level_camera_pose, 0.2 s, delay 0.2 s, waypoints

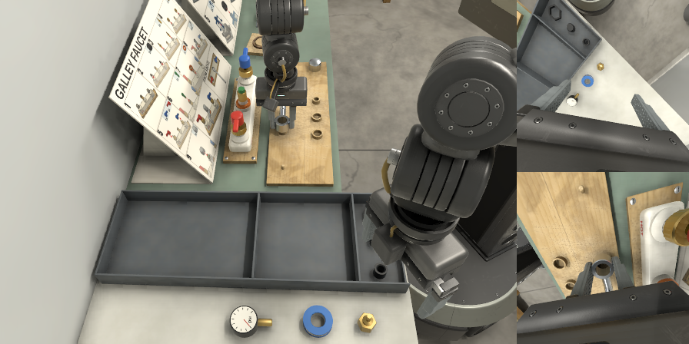R 8 715 713, 0 100 0, -100 0 6, 35. L 147 522 242, 0 100 0, 43 0 -90, 110. Camera 761, -5 78 62, 100 7 0
R502679428500600500400500506035 L537631310500600500543500410110

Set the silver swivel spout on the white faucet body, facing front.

R502670428500600500401500517001
